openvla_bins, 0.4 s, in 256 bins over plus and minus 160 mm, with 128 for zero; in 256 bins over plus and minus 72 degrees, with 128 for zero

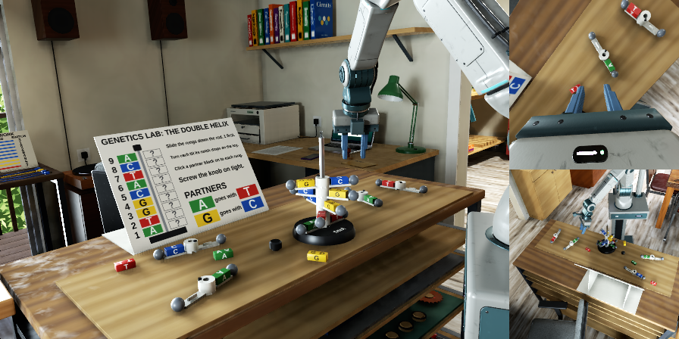R 265 -43 1171, 8 85 52, 100 -4 -9, 36. Camera 401, -6 -97 -22

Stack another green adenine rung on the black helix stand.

168 172 169 122 94 120 84
